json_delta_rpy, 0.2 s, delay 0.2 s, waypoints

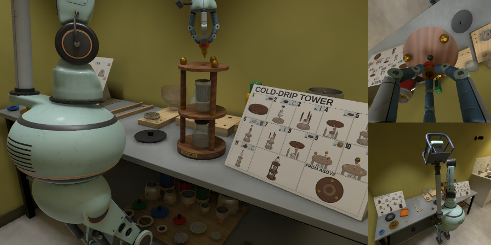R 297 -250 413, 0 -5 -100, 86 52 -2, 23, tips 0 -20 146, 16 9 146, -17 9 146. Base. Camera -594 -742 473, 79 51 -34, 54 -84 0

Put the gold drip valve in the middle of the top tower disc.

{"arm": {"position": {"x": -1.1, "y": 1.7, "z": -8.0}, "rotation": {"roll": 0.1, "pitch": -0.1, "yaw": -0.7}, "grip": 0.06, "thumb": {"thumb_x": 0.0, "thumb_y": 10.5, "thumb_z": -4.5}, "index": {"index_x": -16.4, "index_y": -9.4, "index_z": -10.0}, "middle": {"middle_x": 13.4, "middle_y": -8.8, "middle_z": -7.1}}, "base": {"forward": 0.0, "left": 0.4, "turn_left": 0.0}}
